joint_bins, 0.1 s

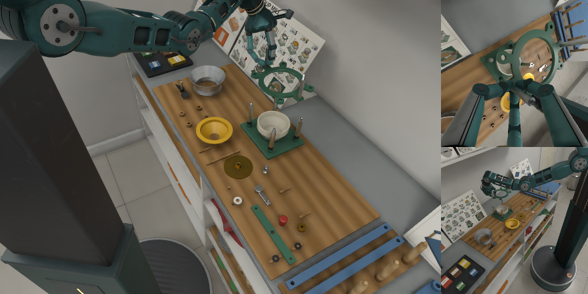R joints 29 55 50 -19 -77 164, 537 -372 279, -41 -29 -86, -86 43 26, 6, tips 0 -10 151, 9 5 152, -11 6 151. Torso joints 794. Base. Camera -348 -338 864, 65 8 -76, 13 -99 0

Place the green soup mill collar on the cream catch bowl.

128 128 128 128 129 128 38 128 128 128 128 128 128 128 128 128 121 128 128 128
